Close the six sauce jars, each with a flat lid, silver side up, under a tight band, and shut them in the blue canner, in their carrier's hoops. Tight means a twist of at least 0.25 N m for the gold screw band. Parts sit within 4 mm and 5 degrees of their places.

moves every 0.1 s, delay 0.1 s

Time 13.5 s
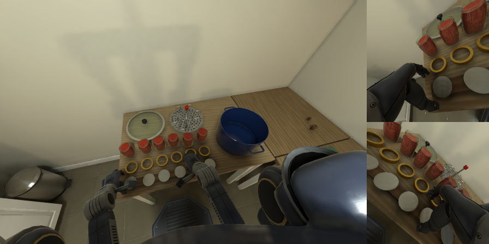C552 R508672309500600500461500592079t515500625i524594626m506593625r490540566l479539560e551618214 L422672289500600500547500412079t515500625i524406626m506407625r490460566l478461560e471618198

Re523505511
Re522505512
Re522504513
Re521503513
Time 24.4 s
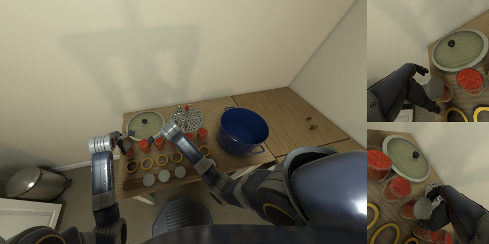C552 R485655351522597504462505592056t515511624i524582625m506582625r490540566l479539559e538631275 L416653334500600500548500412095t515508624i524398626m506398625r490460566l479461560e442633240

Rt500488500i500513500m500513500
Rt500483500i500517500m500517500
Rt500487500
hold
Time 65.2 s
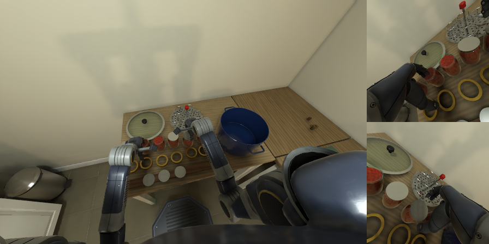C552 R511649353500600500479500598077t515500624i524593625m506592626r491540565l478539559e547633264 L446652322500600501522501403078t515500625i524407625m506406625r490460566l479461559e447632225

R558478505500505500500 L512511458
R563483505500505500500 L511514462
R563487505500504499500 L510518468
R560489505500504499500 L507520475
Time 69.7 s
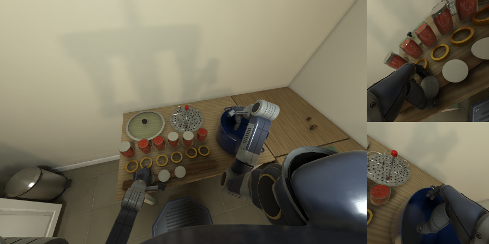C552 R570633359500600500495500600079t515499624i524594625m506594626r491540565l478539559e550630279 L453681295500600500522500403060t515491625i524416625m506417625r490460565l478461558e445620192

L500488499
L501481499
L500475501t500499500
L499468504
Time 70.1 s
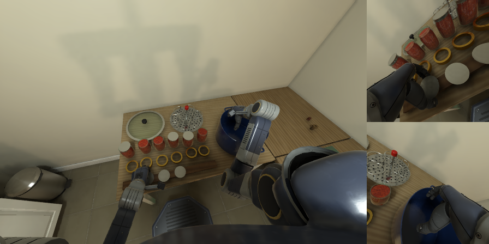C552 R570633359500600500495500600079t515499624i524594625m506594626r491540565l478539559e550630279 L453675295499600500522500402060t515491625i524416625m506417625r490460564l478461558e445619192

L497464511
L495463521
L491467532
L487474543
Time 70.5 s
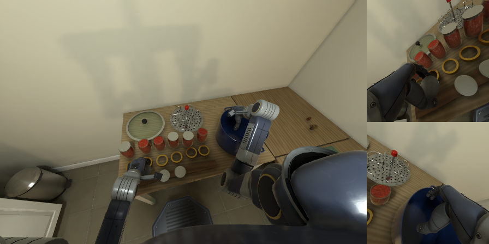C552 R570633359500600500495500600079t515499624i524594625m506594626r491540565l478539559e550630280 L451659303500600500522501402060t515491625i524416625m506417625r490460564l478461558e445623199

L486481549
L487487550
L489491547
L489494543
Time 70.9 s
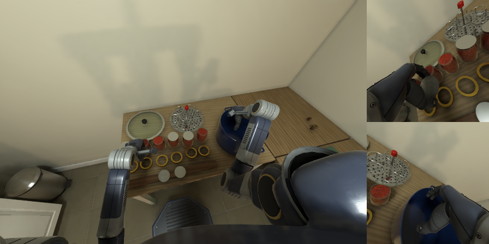C552 R570633359500600500495500600079t515499624i524594625m506594626r491540565l478539559e550630279 L445652324500600500522500402060t515491625i524416625m506417625r490460564l478461558e446632224

L490497536
L491502528
L494506518
L497508508
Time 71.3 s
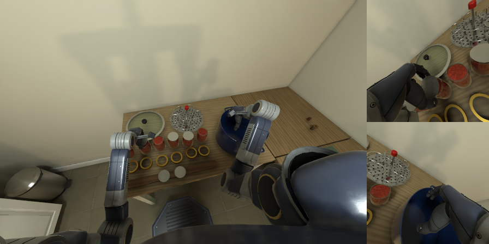C552 R570633359500600500495500600079t515499624i524594625m506594626r491540565l478539559e550630279 L441652339500600500522500402059t515491625i524416625m506417625r490460564l478461558e446633242

L498507501
L499504499
L500502499
hold
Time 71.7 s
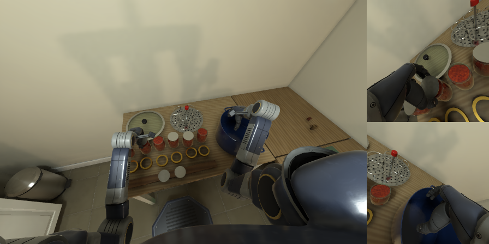C552 R570633359500600500495500600079t515499624i524594625m506594626r491540565l478539559e550630279 L441654341500600500522500403059t515491625i524416625m506417625r490460564l478461558e446633243

hold
hold
L500503500499500499500
L500506500
L499507500499500499500
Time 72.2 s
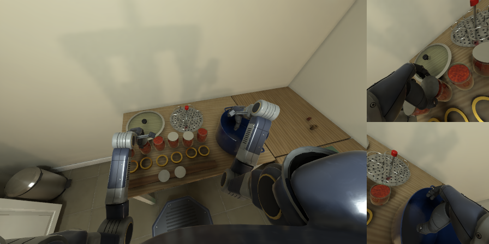C552 R570633359500600500495500600079t515499624i524594625m506594626r491540565l478539559e550630279 L441655341500600500522499402059t515491625i524416625m506417625r490460564l478461558e446633243

L499508499499500498500
L499508499
L500507499i500501500m500501500
L500505498
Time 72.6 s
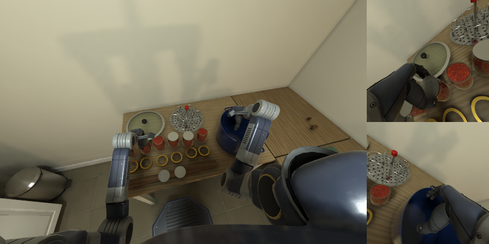C552 R570633359500600500495500600079t515499624i524594625m506594626r491540565l478539559e550630279 L441659341502600498522498403060t515491625i524416625m506416625r490460564l478461558e446633243

hold
L500501498
hold
hold
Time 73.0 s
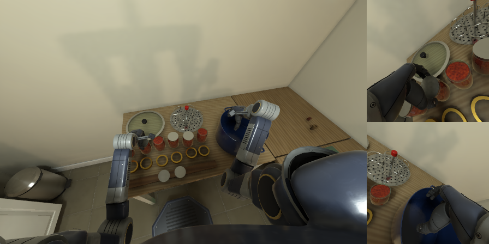C552 R570633359500600500495500600079t515499624i524594625m506594626r491540565l478539559e550630279 L441660341502600498522498403060t515491625i524416625m506416625r490460564l478461558e446633242

hold
Li500501500m500501500
Lt500501500i500501500m500501500
Lt500502500i500498500m500498500
Lt500503500i500497500m500497500
L500500499t500504500i500496500m500496500
Lt500508500i500492500m500492500r500500501
Lt500506500l500500501
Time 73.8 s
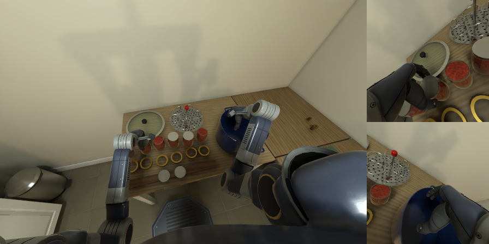C552 R570633359500600500495500600079t515499624i524594625m506594626r491540565l478539559e550630279 L441660341502600498522498403066t515494625i524413625m506413626r490460564l478461558e446633242

Lt500504500r500500501
Lr500500501
hold
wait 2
L500496499
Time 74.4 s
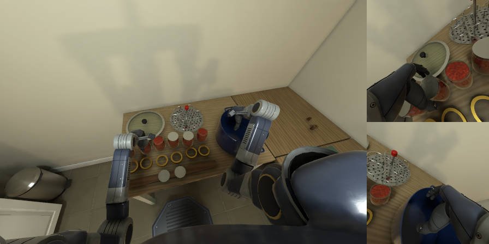C552 R570633359500600500495500600079t515499624i524594625m506594626r491540565l478539559e550630279 L441660341502600498522498403079t515500625i524406625m506406625r490460566l478461559e446633242

L500491499
L501484496
L503476492
L510478481
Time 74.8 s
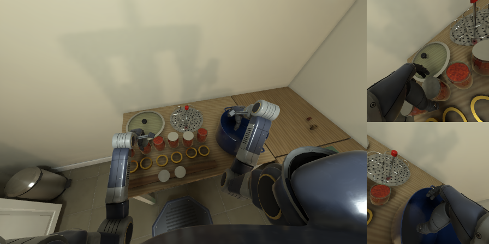C552 R570633359500600500495500600079t515499624i524594625m506594626r491540565l478539559e550630279 L441656340502600498522498403079t515500625i524406625m506406625r490460566l478461559e446633243

L518490464500500501500
L523503452
L524512447
L524517448501500500500
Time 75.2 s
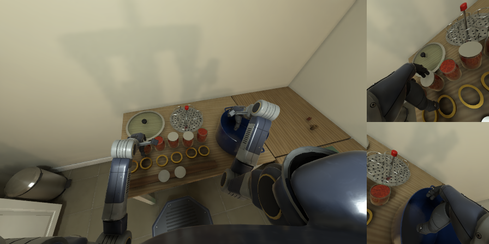C552 R570633359500600500495500600079t515499624i524594625m506594626r491540565l478539559e550630279 L448652326501600499522498403079t515500625i524406625m506406625r490460566l478461559e446633231

L524519450
L523520457500500501500
L519522466
L513524476500500500500
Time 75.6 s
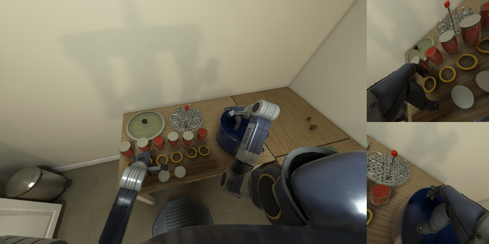C552 R570633359500600500495500600079t515499624i524594625m506594626r491540565l478539559e550630279 L459660306500600500522500403079t515500625i524406625m506406625r490460566l478461559e443627207

L508524484
L504520491
L501513496
L500507499
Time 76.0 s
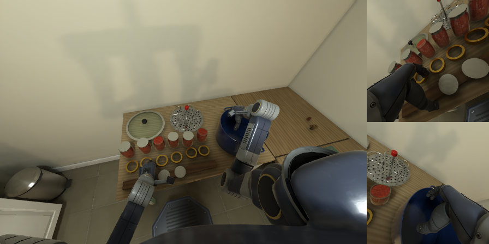C552 R570633359500600500495500600079t515499624i524594625m506594626r491540565l478539559e550630279 L463670298500600500522500403079t515500625i524406625m506406625r490460566l478461559e441623198

hold
L500501499
hold
hold
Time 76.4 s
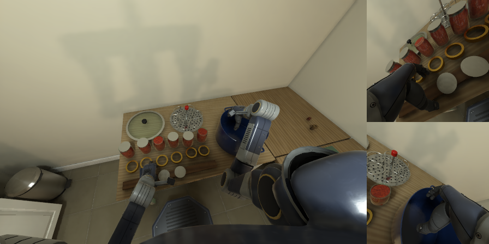C552 R570633359500600500495500600079t515499624i524594625m506594626r491540565l478539559e550630279 L463672298500600500522500403079t515500625i524406625m506406625r490460566l478461559e441623198

hold
L499505498
L499512498
L499516498
L500516499
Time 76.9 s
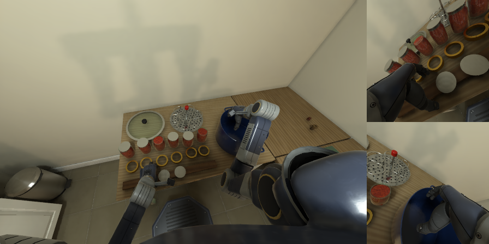C552 R570633359500600500495500600079t515499624i524594625m506594626r491540565l478539559e550630279 L463675298500600500522500403079t515500625i524406625m506406625r490460566l478461559e442623198

L500513499
L501508499e497501502
L507504500
L512502502
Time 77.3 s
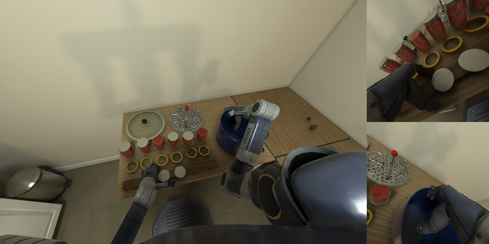C552 R570633359500600500495500600079t515499624i524594625m506594626r491540565l478539559e550630279 L463680298500600500522500403079t515500625i524406625m506406625r490460566l478461559e441623198

L514500502
L514500502
L513500502
L511500502
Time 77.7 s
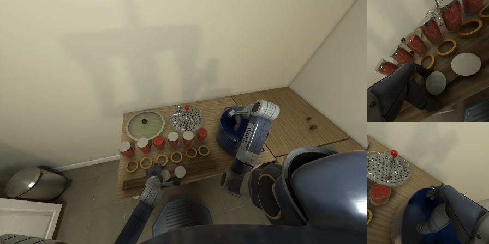C552 R570633359500600500495500600079t515499624i524594625m506594626r491540565l478539559e550630279 L469681299500600500522500403079t515500625i524406625m506406625r490460566l478461559e441625201

L510500501
L508500501
L505500500
hold
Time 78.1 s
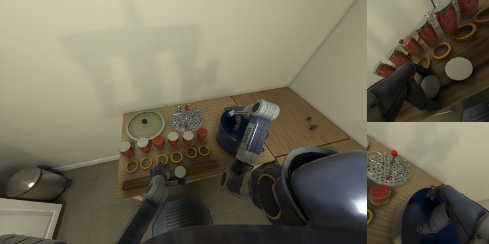C552 R570633359500600500495500600079t515499624i524594625m506594626r491540565l478539559e550630279 L473681300500600500522500403079t515500625i524406625m506406625r490460566l478461559e441626204

hold
hold
Lt500493500i500508500m500508500
Lt500499500i500501500m500501500
Lt500499500i500501500m501500500r500500499
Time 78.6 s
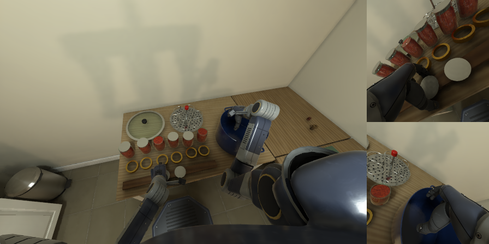C552 R570633359500600500495500600079t515499624i524594625m506594626r491540565l478539559e550630279 L474681300500600500522500403072t515497625i524410625m506410626r490460566l478461559e441626205

Lt500499500i499500500m500500499l501500499
Lt500497500i500505500m500505500r500500501l501500500
Lt500496500
Lt500496500i500505500m500505500l500500501
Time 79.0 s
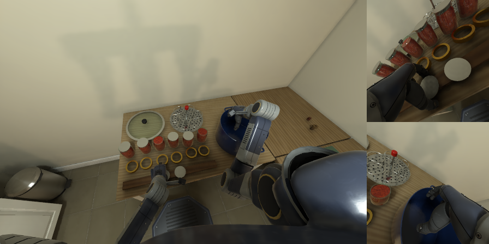C552 R570633359500600500495500600079t515499624i524594625m506594626r491540565l478539559e550630279 L474681300500600500522500403069t515495625i524412625m506412625r490460566l479461559e441626205

Lt500496500
Lt500497500m500502500
Lt500500499r500500499
Lt500499500m500501500r499500500
Li500501500r500500499l500500499
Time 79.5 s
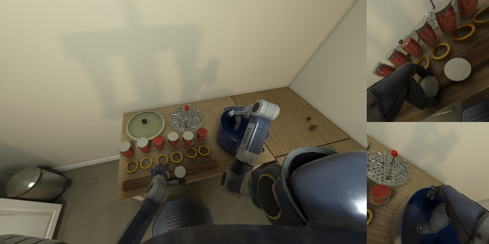C552 R570633359500600500495500600079t515499624i524594625m506594626r491540565l478539559e550630279 L474681300500600500522500403061t515492624i523416625m506416625r490460566l479461560e441626205

Lm500501500
Lr500500499
hold
hold
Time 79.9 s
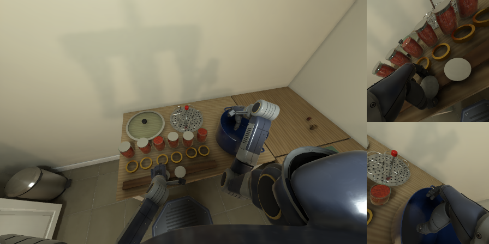C552 R570633359500600500495500600079t515499624i524594625m506594626r491540565l478539559e550630279 L474681300500600500522500403060t515491625i523416625m506416625r490460565l479461559e441626205

L499497499r500499499
L499494499
L499488499l500500499
L500482499
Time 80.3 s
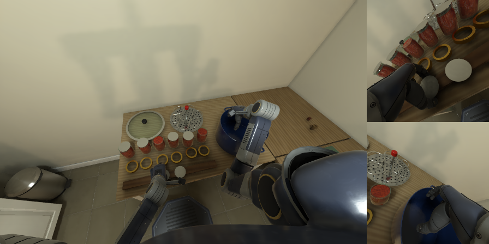C552 R570633359500600500495500600079t515499624i524594625m506594626r491540565l478539559e550630279 L473679300500600500522500403060t515491625i523416625m506417625r490459564l478461559e441626204

L500474501
L499467503
L497463511
L495463523
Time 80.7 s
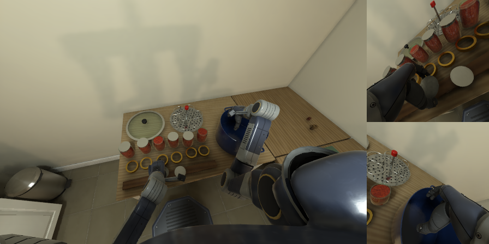C552 R570633359500600500495500600079t515499624i524594625m506594626r491540565l478539559e550630279 L473667301500600500522500403060t515491625i523416625m506417625r490459564l478461558e441627206

L492467535
L489475544
L488483548
L488489549
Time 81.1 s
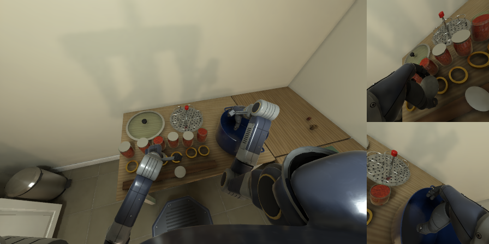C552 R570633359500600500495500600079t515499624i524594625m506594626r491540565l478539559e550630279 L469654318500600500522500403060t515491625i523416625m506417625r490459564l478461558e444632223

L487492547
L488492544
L490496538
L493502530
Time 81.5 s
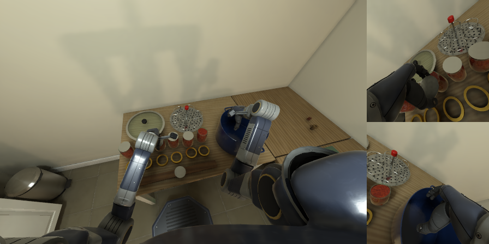C552 R570633359500600500495500600079t515499624i524594625m506594626r491540565l478539559e550630279 L464651339500600499522499403060t515491625i523416625m506417625r490459564l478461558e444632245

L495506518
L498507507
L499506500
L500504498
